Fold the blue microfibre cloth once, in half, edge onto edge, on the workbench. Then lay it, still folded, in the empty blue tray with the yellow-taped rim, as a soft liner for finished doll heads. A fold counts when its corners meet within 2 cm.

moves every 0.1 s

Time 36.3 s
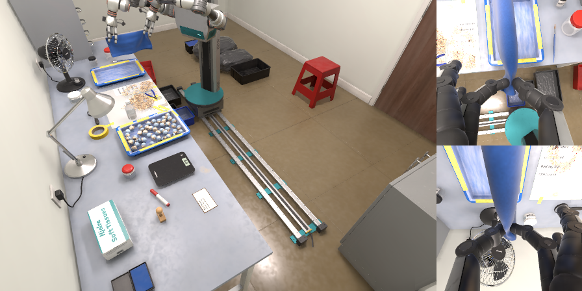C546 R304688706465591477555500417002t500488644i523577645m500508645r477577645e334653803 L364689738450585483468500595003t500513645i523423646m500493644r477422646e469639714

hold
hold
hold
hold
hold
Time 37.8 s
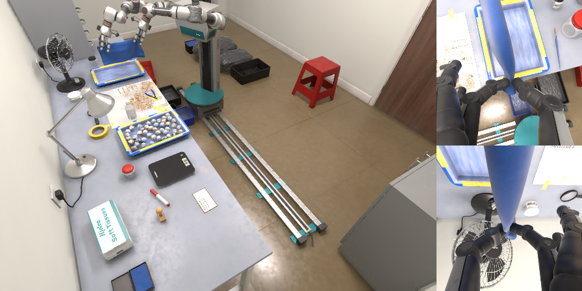C546 R287701695454582467558500419001t500488644i523577645m500507645r477577645e332665798 L347701726445583491483500599002t500513645i523423646m500494643r477422645e460655710

R476524486494498507500t500521489m500472483 L477524484500506503500t500478488m500526485
R479526486495498506500t500523487m500469480 L479526485500505502500t500476487m500529483
R483526488496498506500 L484525487499504501500
R487524491496498505500 L488524491
R491523494496497504500 L491523494t500475487
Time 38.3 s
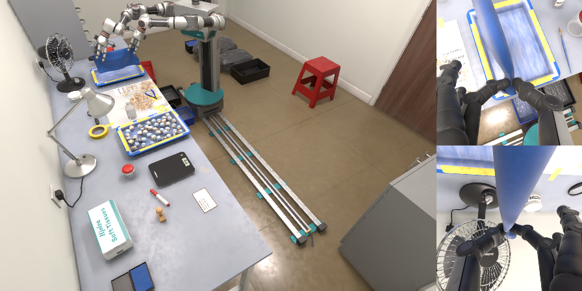C546 R277714688447574459561500421001t500489644i523577645m500507645r477577645e331675795 L337714719442582495492500600001t500513645i523423646m500495643r477422645e453667709

R493524495497497503500 L492524494
R494525495498497503500t500520489m500472483 L494525495500500501500
R495525496498498502500t500515493i500499500m500480489r500498501 L496524496m500528482
R496525497498498502500t500510496i500498501m500486494e498510500 L497524497t500477488m500525485
R497524499i500499500r500499501e498511500 L497524499t500483492i500502500m500518491r500502500
